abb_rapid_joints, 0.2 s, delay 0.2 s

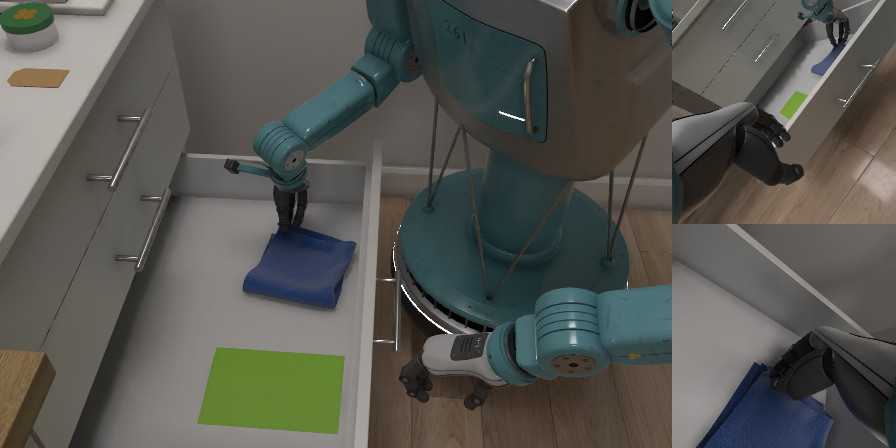R joints 8 1 -2 100 -9 -98 152, 355 -265 331, 27 16 -95, -82 -48 -31, 8, tips 15 36 124, 21 58 126, 4 59 125. L joints 68 70 -81 116 66 -30 -14, 478 233 495, 0 0 -100, -49 87 0, 41, tips 15 -19 124, 21 -74 125, 4 -75 125. Torso joints 22. Camera 861 479 1227, -45 -54 -71, -76 65 -1
T_ROB_R: MoveAbsJ [8.1,0.6,-2.1,100.0,-9.2,-98.1,151.7], vmax, fine, tool0;
T_ROB_R: g_MoveTo 7.6;
T_ROB_R: Set_thumb [15.1,35.7,123.8];
T_ROB_R: Set_index [21.1,57.8,125.7];
T_ROB_R: Set_middle [4.4,58.7,125.3];
T_ROB_L: MoveAbsJ [68.2,69.6,-80.8,116.5,66.5,-29.6,-14.4], vmax, fine, tool0;
T_ROB_L: g_MoveTo 40.6;
T_ROB_L: Set_thumb [15.1,-18.8,124.3];
T_ROB_L: Set_index [21.2,-74.3,125.2];
T_ROB_L: Set_middle [4.2,-74.5,125.0];
Set_torso [21.8];

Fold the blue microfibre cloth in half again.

T_ROB_R: MoveAbsJ [8.1,0.6,-2.1,100.5,-9.2,-98.7,151.6], vmax, fine, tool0;
T_ROB_R: g_MoveTo 0.0;
T_ROB_R: Set_thumb [17.1,49.6,118.8];
T_ROB_R: Set_index [20.1,47.8,121.7];
T_ROB_R: Set_middle [4.4,53.1,123.2];
T_ROB_L: g_MoveTo 40.9;
T_ROB_L: Set_thumb [15.4,-18.7,124.0];
T_ROB_L: Set_index [21.5,-74.2,125.2];
T_ROB_L: Set_middle [4.6,-74.6,124.8];
